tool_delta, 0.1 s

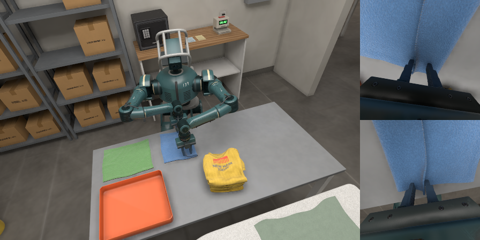R -92 992 978, 0 100 0, -96 0 -27, 25. L -48 993 783, 3 100 -9, 96 -1 26, 34. Base. Camera 1818, -6 68 73, 100 9 0

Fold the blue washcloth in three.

R500517498500500500509 L499483498 B500500500
